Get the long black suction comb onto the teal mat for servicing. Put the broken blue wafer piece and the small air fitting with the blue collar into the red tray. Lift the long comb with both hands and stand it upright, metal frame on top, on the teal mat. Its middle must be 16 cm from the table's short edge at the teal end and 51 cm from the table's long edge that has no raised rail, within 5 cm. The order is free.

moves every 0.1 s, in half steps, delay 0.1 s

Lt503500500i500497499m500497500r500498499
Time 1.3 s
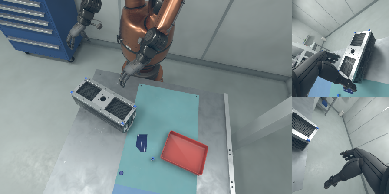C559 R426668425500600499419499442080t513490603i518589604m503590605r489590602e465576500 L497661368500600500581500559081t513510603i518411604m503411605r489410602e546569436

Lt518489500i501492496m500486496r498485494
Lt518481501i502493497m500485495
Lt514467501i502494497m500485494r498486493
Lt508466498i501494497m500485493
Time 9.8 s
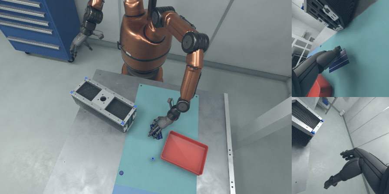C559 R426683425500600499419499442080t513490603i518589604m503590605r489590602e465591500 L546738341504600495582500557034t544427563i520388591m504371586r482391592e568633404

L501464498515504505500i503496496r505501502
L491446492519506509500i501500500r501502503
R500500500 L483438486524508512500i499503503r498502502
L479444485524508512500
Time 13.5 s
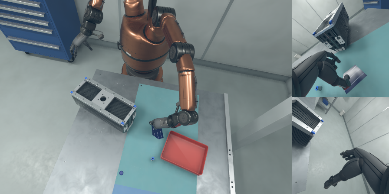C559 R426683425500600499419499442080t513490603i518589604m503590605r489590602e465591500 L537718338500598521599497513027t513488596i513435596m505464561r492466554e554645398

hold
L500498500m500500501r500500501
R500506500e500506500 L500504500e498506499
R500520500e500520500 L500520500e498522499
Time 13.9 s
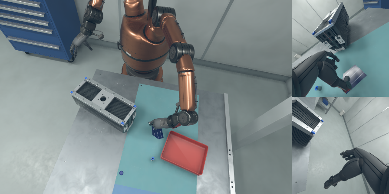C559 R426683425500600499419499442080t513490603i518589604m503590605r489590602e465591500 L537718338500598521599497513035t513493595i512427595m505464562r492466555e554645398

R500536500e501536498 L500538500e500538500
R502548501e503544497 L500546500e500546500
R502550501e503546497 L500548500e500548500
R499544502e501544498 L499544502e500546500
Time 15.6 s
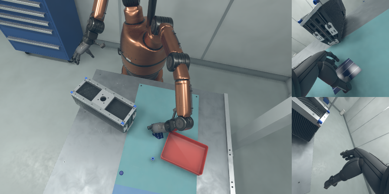C559 R426698425500600499419499442080t513490603i518589604m503590605r489590602e465606500 L537734338500598521599497513036t513494594i512427595m505464562r492466555e554660397

L502510501500498503500
L502510501
L500510500
L500508500
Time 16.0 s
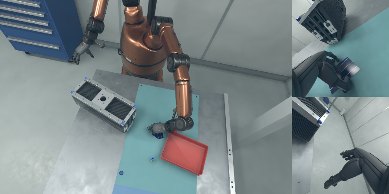C559 R426698425500600499419499442080t513490603i518589604m503590605r489590602e465606500 L537736338498598521599499515036t513494594i512427595m505464562r492466555e554661397

L502498501
Li500500501
L500500500
hold
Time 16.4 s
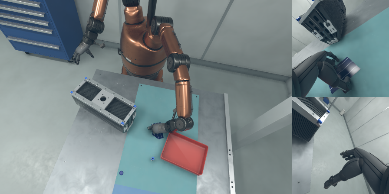C559 R426698425500600499419499442080t513490603i518589604m503590605r489590602e465606500 L537736338498598521599499515037t513494594i512427595m505464562r492466555e554661398

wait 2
L499504502
L499506502
hold
L502506501
Li501499500
hold
Lt499499500
L500508503t499497500i500504500m500500499r500500499
L500510503t500495500i500506500m500500497r500500497
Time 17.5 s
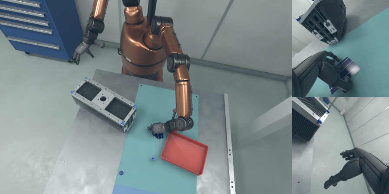C559 R426698425500600499419499442080t513490603i518589604m503590605r489590602e465606500 L537736338498598521599499515036t513494594i513427595m505464562r492466555e554662397

hold
Lm500500497
L502510501i501504499m500500497r500500498
Lr500500498
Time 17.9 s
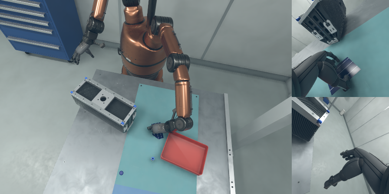C559 R426698425500600499419499442080t513490603i518589604m503590605r489590602e465606500 L537737338498598520599499515032t513491594i513429595m505463559r492466553e554662397

L503510503t499499500i500502500m500500497r500500498
L500506503t499498499i500502499r500499498
Lm500500498
L502504501m500499498r500499498
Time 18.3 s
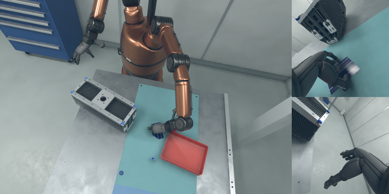C559 R426698425500600499419499442080t513490603i518589604m503590605r489590602e465606500 L537737338499598521599498515029t513489593i513433594m505463556r492466550e554662397

Li500501499
Lt500499500r500499499
hold
Lt501495498i501505498
L500502500t500496498i500504498
L500502500t500498499m500501501r500500501
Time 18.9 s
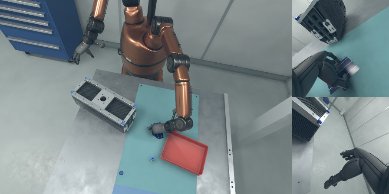C559 R426698425500600499419499442080t513490603i518589604m503590605r489590602e465606500 L537737338499598521599498515027t513487592i513434592m505462554r492464548e554662397

Lt499503500i499497500m500501507r500502507
Lt500504500
Lt500504500m500500506
Lt500503500m500500503
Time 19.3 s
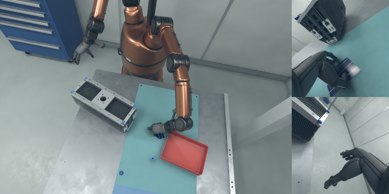C559 R426698425500600499419499442080t513490603i518589604m503590605r489590602e465606500 L537738338498598521599498515025t513486590i513434591m505464559r492466554e554662397

Lt500503500
hold
hold
L503494500t499507503i499493504
L504488501500498500500t500508504
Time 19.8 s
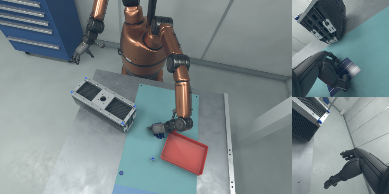C559 R426698425500600499419499442080t513490603i518589604m503590605r489590602e465606500 L537737338498598521599498515029t513490591i513433591m505464562r492466555e554662397

L507484501t501505504i500495503
L506484502500498500500t500501502
L504490501t499498500
hold
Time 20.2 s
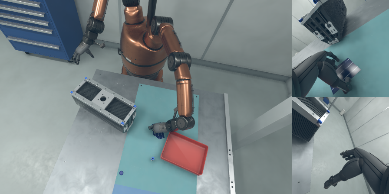C559 R426698425500600499419499442080t513490603i518589604m503590605r489590602e465606500 L539734338498598521599498516038t513496595i513427595m505464562r492466555e555660398

hold
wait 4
L500502500
L497506500500498497500
L497510500
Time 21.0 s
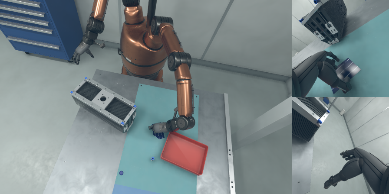C559 R426698425500600499419499442080t513490603i518589604m503590605r489590602e465606500 L539735338498598521599498516036t512494594i513427595m505464562r492466555e555660398

L500508500
L502508501
L500508500
L500498500
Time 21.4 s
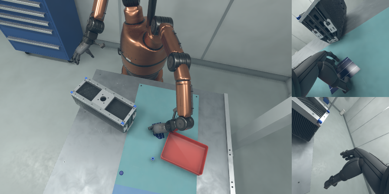C559 R426698425500600499419499442080t513490603i518589604m503590605r489590602e465606500 L538736338499598521599497517036t512494594i513427595m505464562r492466555e555660398

L502498501
hold
hold
hold
hold
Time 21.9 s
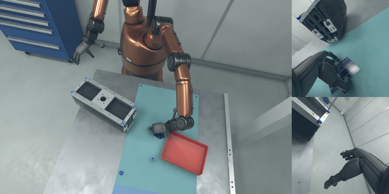C559 R426698425500600499419499442080t513490603i518589604m503590605r489590602e465606500 L538736338499598521599497517036t512494594i513427595m505464562r492466555e555660398

L500504500i500500501
L500506500
hold
L502506501i499499501
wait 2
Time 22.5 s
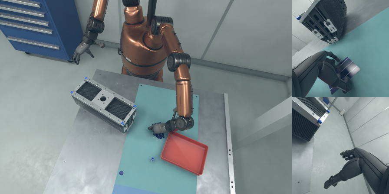C559 R426698425500600499419499442080t513490603i518589604m503590605r489590602e465606500 L538736338499598521599498517036t512494594i513428595m505464562r492466555e555661398

L502506501500500500500
L502508501500500503500
hold
hold
Li500499501
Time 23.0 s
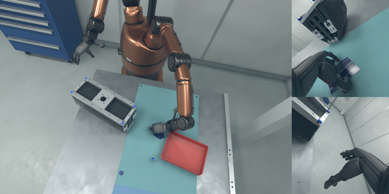C559 R426698425500600499419499442080t513490603i518589604m503590605r489590602e465606500 L538736338497598520599500517036t513494594i513427596m505464562r492466555e556661398

Lt501501501
Lt500500501i500500501
Lt500496500i500503500m500500499r500500499
L502510501t500495500i500505499m500500497r500500497
hold
L502510501t500496500m500500497
Lm500500497r500500498
Lt500497500r500500498
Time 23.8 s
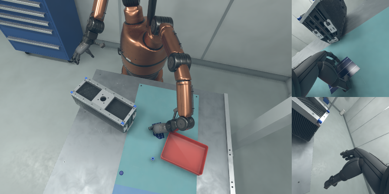C559 R426698425500600499419499442080t513490603i518589604m503590605r489590602e465606500 L538737338497598520599499517031t513491593i513431594m505464558r492466552e556661398

Lt500497497i500502497m500500504r500500503
L500506503r500500504
Lt500500499i500500499
L500500500t500497499i501503499m500500501r500500501
L500500500t499500500i500501500m500500501r500500501
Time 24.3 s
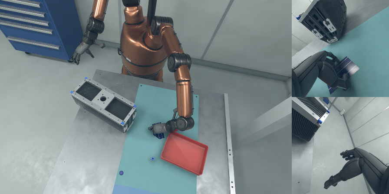C559 R426698425500600499419499442080t513490603i518589604m503590605r489590602e465606500 L538737338497598521599499517028t513488591i513432592m505464562r492466555e556661398

Li500501499
L500502500t500501500
Lt500501500
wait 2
L502488501500502500500t500509505i500492506
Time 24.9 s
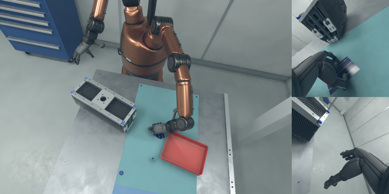C559 R426698425500600499419499442080t513490603i518589604m503590605r489590602e465606500 L538737338498598521599499517026t513487590i513433591m505464563r492466556e555662398

L504478501500504500500t500511505
L503480500t499508504i500494504
L500488500t499502502
hold
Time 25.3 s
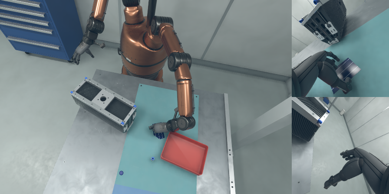C559 R426698425500600499419499442080t513490603i518589604m503590605r489590602e465606500 L539734338498598520599499515040t513497595i513426597m505464563r492466556e556660398

hold
L500504500t500499500
L502508501
L502510501
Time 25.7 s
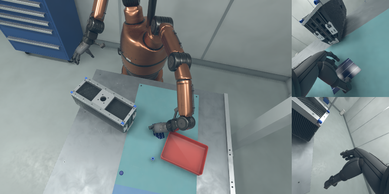C559 R426698425500600499419499442080t513490603i518589604m503590605r489590602e465606500 L539735338498598521599499515038t513496596i513426597m505464563r492466556e555660398

L500508500
L500506500
L499504502
hold
L500504500
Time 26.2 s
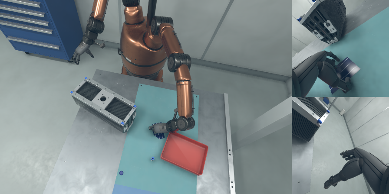C559 R426698425500600499419499442080t513490603i518589604m503590605r489590602e465606500 L539736338498598520599499515038t512495596i513426596m505464563r492466556e555661398

hold
hold
L500508503t500498497i499502498
L500512503t500497500i500504500m500500499r500500499
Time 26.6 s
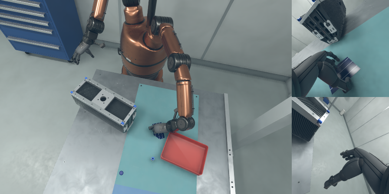C559 R426698425500600499419499442080t513490603i518589604m503590605r489590602e465606500 L539736338498598520599499515038t513495596i513426596m505464563r492466556e555662398

L500512500t500493500i500507500m500500497r500500497
Lt500493500i501508499
Li500507499m500500497
Lm500500497r500500498
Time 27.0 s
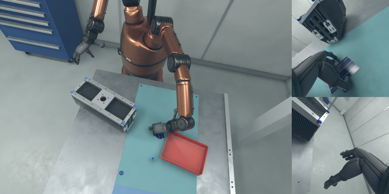C559 R426698425500600499419499442080t513490603i518589604m503590605r489590602e465606500 L539737338498598520599499515033t514493594i513431595m505464560r492466553e555662398

Lr500500498
Lm500500497r500500498
L499508502501500498500r500500498
Lm500500497r500500498
hold
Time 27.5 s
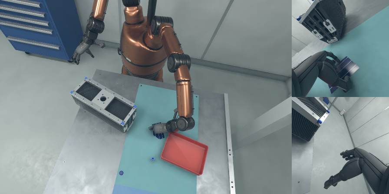C559 R426698425500600499419499442080t513490603i518589604m503590605r489590602e465606500 L539737338498598520599498515033t514493594i513431594m505464556r492466551e555662398

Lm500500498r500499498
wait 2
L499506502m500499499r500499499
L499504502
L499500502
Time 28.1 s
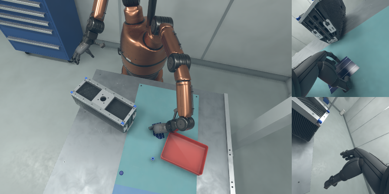C559 R426698425500600499419499442080t513490603i518589604m503590605r489590602e465606500 L539737338499598521599498515033t513493594i513431594m505463553r492465548e555662398

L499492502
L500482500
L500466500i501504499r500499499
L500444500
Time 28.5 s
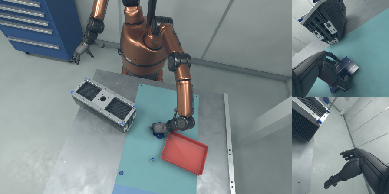C559 R426698425500600499419499442080t513490603i518589604m503590605r489590602e465606500 L539734338499598521599498515033t513492594i513430595m505463553r492465548e555660398

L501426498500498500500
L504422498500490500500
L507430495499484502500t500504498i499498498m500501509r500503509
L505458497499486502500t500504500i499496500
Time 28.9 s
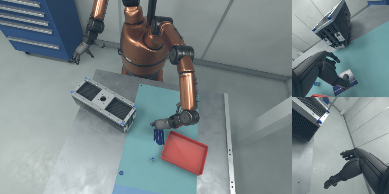C559 R426698425500600499419499442080t513490603i518589604m503590605r489590602e465606500 L539719338498598520598498520027t513488594i514434594m505463553r492464547e556650400

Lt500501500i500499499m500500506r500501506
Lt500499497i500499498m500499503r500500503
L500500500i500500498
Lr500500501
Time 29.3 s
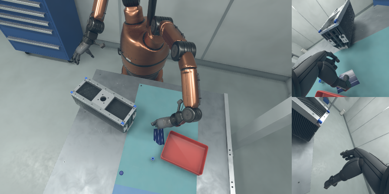C559 R426698425500600499419499442080t513490603i518589604m503590605r489590602e465606500 L540716337496598520597499524029t513489592i513432592m505463562r492466555e557645401

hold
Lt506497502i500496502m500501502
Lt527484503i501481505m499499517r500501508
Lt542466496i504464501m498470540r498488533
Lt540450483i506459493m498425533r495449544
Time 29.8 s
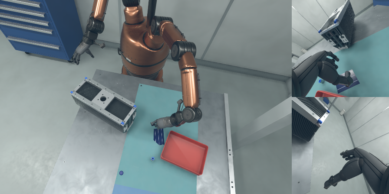C559 R426698425500600499419499442080t513490603i518589604m503590605r489590602e465606500 L540716337496598520597499524027t528482594i513421596m504464572r492467560e557645401

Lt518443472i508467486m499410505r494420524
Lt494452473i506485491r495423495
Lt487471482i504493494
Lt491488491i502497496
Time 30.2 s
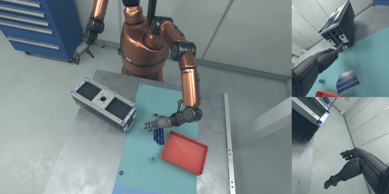C559 R426698425500600499419499442080t513490603i518589604m503590605r489590602e465606500 L540716337496598520597499524030t557421566i521383585m503374590r485388591e557645401

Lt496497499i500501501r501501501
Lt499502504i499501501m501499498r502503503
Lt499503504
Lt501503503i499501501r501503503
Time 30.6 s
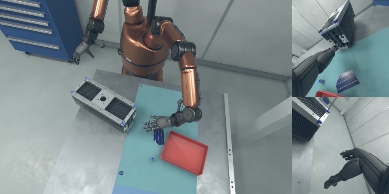C559 R426698425500600499419499442080t513490603i518589604m503590605r489590602e465606500 L540716337496598520597499524026t550415564i521382584m504372587r486383587e557645401

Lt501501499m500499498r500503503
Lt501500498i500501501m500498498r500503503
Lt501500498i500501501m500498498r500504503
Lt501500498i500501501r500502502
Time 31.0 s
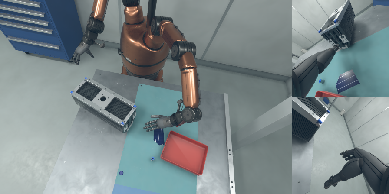C559 R426698425500600499419499442080t513490603i518589604m503590605r489590602e465606500 L540716337496598520597499524027t551417564i521383585m504373588r487386590e557645401

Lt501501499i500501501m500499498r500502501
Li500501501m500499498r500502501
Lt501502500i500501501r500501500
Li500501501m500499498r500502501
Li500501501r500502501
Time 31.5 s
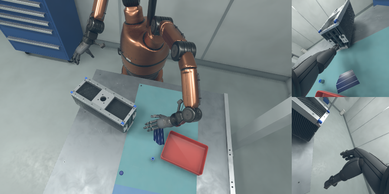C559 R426698425500600499419499442080t513490603i518589604m503590605r489590602e465606500 L540716337496598520597499524027t552418563i521384586m504373588r487390592e557645401

Lt500504501i500504504m500496495
L500500500498496499500t498508502i500505505
L501504498497492497500t497507502i500505505m500495494
L502512494494484498500t493505499m500497496
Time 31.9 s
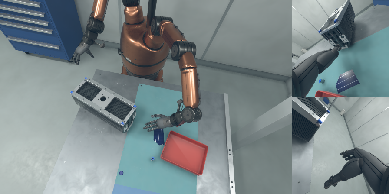C559 R426698425500600499419499442080t513490603i518589604m503590605r489590602e465606500 L540716337496598519597499525030t551422564i521388590m504372587r487391593e557645402

L502520489491474495500t494502498m500499498
L502526489490468494500m500501501
L502530491490466494500m500502502
L504532490487466494500
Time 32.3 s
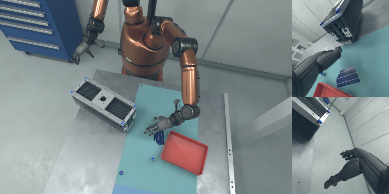C559 R426698425500600499419499442080t513490603i518589604m503590605r489590602e465606500 L540720335497599513591497542034t544426563i521391592m504370584r487391593e557640403

L502532489487466494500
L502532491488466492500
L502532491488466492500
L499530492490466494500
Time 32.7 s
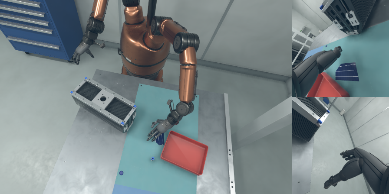C559 R426698425500600499419499442080t513490603i518589604m503590605r489590602e465606500 L541727332500600505577497564033t544427563i521391593m504371586r487391593e558636405

L501530493490468494500
L500524494491476495500
L500516497494484498500
L500506500496492499500
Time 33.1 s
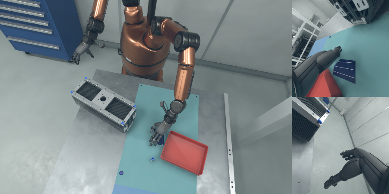C559 R426698425500600499419499442080t513490603i518589604m503590605r489590602e465606500 L541734331504600498560499580033t544427563i521391593m504371586r487391593e558635406

L502502501
hold
L498500499500500500500
hold
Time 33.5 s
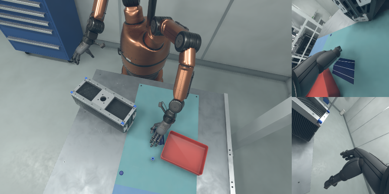C559 R426698425500600499419499442080t513490603i518589604m503590605r489590602e465606500 L541735330505600496557500582033t544427563i521391593m504371586r487391593e560636406

L500498500
hold
hold
hold
L504508498
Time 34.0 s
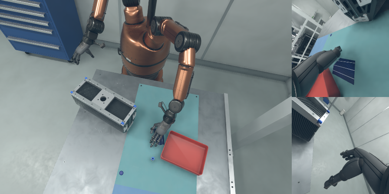C559 R426698425500600499419499442080t513490603i518589604m503590605r489590602e465606500 L541735330505600496557500582033t544427563i521391593m504371586r487391593e559636406

L508516497
L507518498
L503512500
L500510500
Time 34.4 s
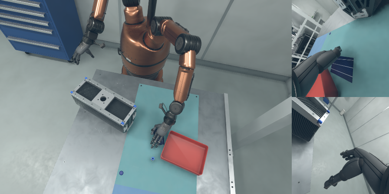C559 R426698425500600499419499442080t513490603i518589604m503590605r489590602e465606500 L542738330505600496557500582033t544427563i521390592m504371586r487391593e560638405

L500510500i499501501
Lr501501501
Li499503503r501501502
Li499504503r501502502
